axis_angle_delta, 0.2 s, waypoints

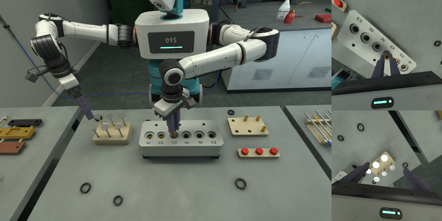R 419 -356 227, 0 0 -100, -71 -71 0, 128. L 468 22 164, 0 0 -100, 78 -63 0, 17. Base. Camera 861 58 664, -70 -11 -71, -9 99 -7

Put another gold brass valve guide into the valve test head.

right position: 0.0 0.0 0.0; rotation: 0.93 0.07 -0.36 0.9
left position: 0.1 0.0 -1.5; rotation: -0.60 -0.58 0.55 0.4; gripper: 0.0
base: 0.0 0.0 0.0
